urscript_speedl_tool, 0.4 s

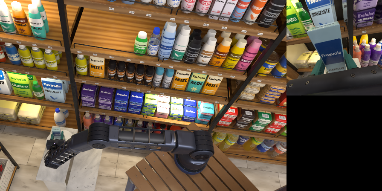R -358 1731 792, -7 25 97, 100 -1 7, 48. Camera 2377, 11 83 55, 99 -13 0

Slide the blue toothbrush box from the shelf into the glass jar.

speedl(in_tool([0.000, -0.001, 0.000, 0.00, 0.00, 0.00]), a=5)
rq_move(56)
